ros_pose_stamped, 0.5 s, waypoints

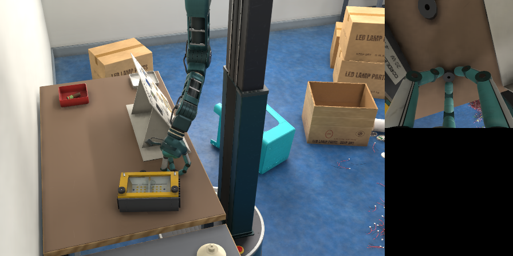R 218 210 16, 0 0 -100, -83 -56 0, 27, tips 0 -20 152, 19 11 152, -20 12 152. Base. Camera 463 1443 1117, -20 -79 -58, -97 25 0
pose: {position: {x: 0.2179, y: 0.2097, z: 0.0155}, orientation: {x: -0.884, y: 0.467, z: 0.001, w: 0.001}}
gripper: {position: 0.0274}
thumb: {thumb_x: 0.0000, thumb_y: -0.0205, thumb_z: 0.1523}
index: {index_x: 0.0190, index_y: 0.0110, index_z: 0.1524}
middle: {middle_x: -0.0204, middle_y: 0.0118, middle_z: 0.1519}
base: {forward: 0.0000, left: 0.0000, turn_left: 0.000}

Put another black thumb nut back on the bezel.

gripper: {position: 0.0070}
thumb: {thumb_x: 0.0000, thumb_y: -0.0146, thumb_z: 0.1514}
index: {index_x: 0.0125, index_y: 0.0073, index_z: 0.1504}
middle: {middle_x: -0.0145, middle_y: 0.0087, middle_z: 0.1513}
base: {forward: 0.0001, left: 0.0000, turn_left: 0.000}
